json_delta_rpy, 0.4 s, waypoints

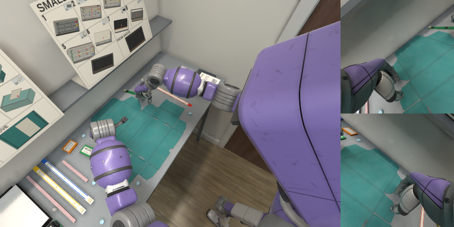R 692 -167 907, -13 -2 -99, 98 16 -13, 29, tips 15 25 124, 21 69 125, 4 70 125, -12 70 122. L 669 98 907, -14 0 -99, -99 -2 14, 30, tips 15 -24 125, 21 -70 125, 4 -69 125, -12 -70 122. Base. Camera 253 192 1620, 34 -44 -83, -79 -62 0

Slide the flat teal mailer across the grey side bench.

{"right": {"position": {"x": 0.0, "y": 0.1, "z": -6.7}, "grip": 0.31, "thumb": {"thumb_x": 0.1, "thumb_y": -0.3, "thumb_z": 0.1}, "index": {"index_x": 0.0, "index_y": 0.1, "index_z": 0.0}, "middle": {"middle_x": 0.0, "middle_y": 0.1, "middle_z": 0.0}, "ring": {"ring_x": 0.0, "ring_y": -0.1, "ring_z": 0.0}}, "left": {"position": {"x": 0.4, "y": -0.4, "z": -7.9}, "rotation": {"roll": -0.1, "pitch": 0.0, "yaw": 0.1}, "thumb": {"thumb_x": 0.0, "thumb_y": 0.2, "thumb_z": -0.2}, "index": {"index_x": 0.0, "index_y": 0.4, "index_z": 0.0}, "middle": {"middle_x": 0.0, "middle_y": 0.7, "middle_z": -0.5}, "ring": {"ring_x": 0.0, "ring_y": -0.2, "ring_z": 0.0}}, "base": {"forward": 0.1, "left": -0.2, "turn_left": 0.0}}
